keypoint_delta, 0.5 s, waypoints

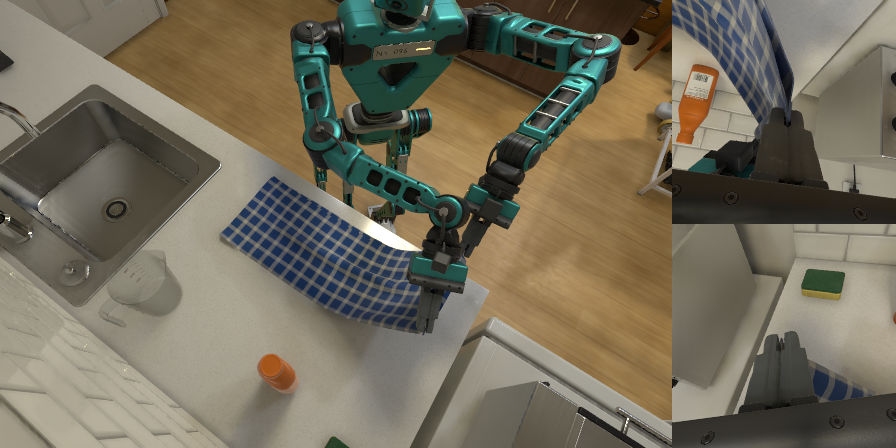R 190 718 162, -16 55 -82, -98 -1 19, 4. L 288 718 312, -35 68 -65, 89 1 -46, 4. Camera 933, 3 89 45, 100 -4 0

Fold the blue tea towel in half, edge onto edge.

R503382497525488492516488488 L512385501505480479496481481
